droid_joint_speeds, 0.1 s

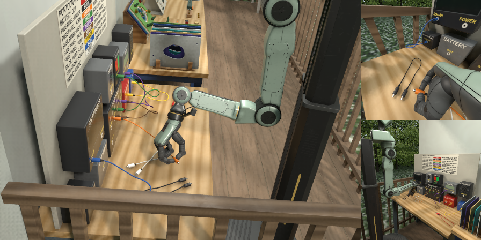R joints -10 -10 112 33 -91 -19, 353 196 56, -45 19 -87, 70 69 -21, 0, tips 22 41 128, 25 67 131, 8 53 77, -14 51 68. Torso joints 693. Base. Camera 80 1264 964, 20 -82 -54, -96 -28 6

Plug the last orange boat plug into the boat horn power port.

[-0.21, 0.20, 0.11, -0.83, -0.19, 1.15, 1.00, 0.000, 0.000, 0.000, 0.000, 0.000, 0.000, 0.000, 0.000, 0.000, 0.000, 0.000, 0.000, 0.000, 0.000, 0.000, 0.00]
